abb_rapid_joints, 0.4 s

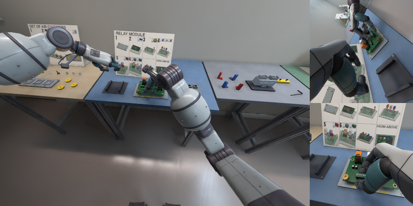R joints 62 13 -33 118 20 -90 66, 704 72 58, 5 53 -85, 99 -16 -5, 10, tips 22 34 153, 25 74 152, 9 54 85. L joints 104 65 -70 101 108 -52 -74, 779 285 136, 49 -6 -87, 2 100 -6, 17, tips 25 -32 133, 25 -85 135, 9 -54 92. Torso joints 388. Base. Camera 226 3 494, 64 2 -77, 4 -100 0
T_ROB_R: MoveAbsJ [61.6,13.3,-33.4,118.2,20.2,-90.0,66.4], vmax, fine, tool0;
T_ROB_R: g_MoveTo 9.6;
T_ROB_R: Set_thumb [21.5,34.4,152.7];
T_ROB_R: Set_index [24.8,74.5,152.3];
T_ROB_R: Set_middle [8.8,54.2,85.5];
T_ROB_L: MoveAbsJ [103.6,65.0,-70.0,100.5,108.2,-52.2,-73.7], vmax, fine, tool0;
T_ROB_L: g_MoveTo 17.1;
T_ROB_L: Set_thumb [24.6,-31.8,133.0];
T_ROB_L: Set_index [25.4,-84.7,134.8];
T_ROB_L: Set_middle [8.6,-53.9,92.5];
Set_torso [388.2];
Set_base [0.0,0.0,0.0];

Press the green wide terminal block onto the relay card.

T_ROB_R: MoveAbsJ [62.6,14.2,-32.0,119.0,22.4,-91.7,66.3], vmax, fine, tool0;
T_ROB_R: g_MoveTo 16.9;
T_ROB_R: Set_thumb [21.6,35.6,152.8];
T_ROB_R: Set_index [21.4,91.1,155.2];
T_ROB_R: Set_middle [8.8,55.0,92.7];
T_ROB_L: MoveAbsJ [103.6,64.9,-70.1,100.5,108.1,-52.2,-73.6], vmax, fine, tool0;
T_ROB_L: g_MoveTo 17.2;
T_ROB_L: Set_thumb [24.8,-31.7,132.9];
T_ROB_L: Set_index [25.4,-84.6,134.8];
T_ROB_L: Set_middle [8.6,-53.9,92.6];
